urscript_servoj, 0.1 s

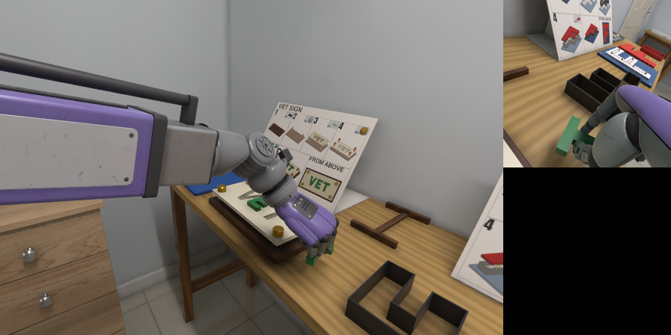R joints -3 76 58 -40 -57 100, 677 -59 65, 30 8 -95, 27 -96 0, 0, tips 15 35 122, 16 60 122, 7 33 70, -8 28 65, -17 31 57. Torso joints 701. Base. Camera 306 -305 391, 59 73 -36, 78 -62 2
servoj([-0.0515, 1.3275, 0.058, -0.6902, -0.9902, 1.7469])
rq_move(255)
set_thumb([0.015, 0.035, 0.122])
set_index([0.016, 0.060, 0.122])
set_middle([0.007, 0.033, 0.070])
set_ring([-0.008, 0.028, 0.065])
set_little([-0.017, 0.031, 0.057])
set_torso([0.701])
set_base([0.000, 0.000, 0.0000])

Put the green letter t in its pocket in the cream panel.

servoj([-0.1563, 1.3840, 0.092, -0.7145, -1.1836, 1.8921])
set_thumb([0.017, 0.050, 0.116])
set_index([0.017, 0.049, 0.119])
set_ring([-0.008, 0.028, 0.064])
set_little([-0.016, 0.031, 0.057])
set_base([0.000, 0.000, -0.0001])
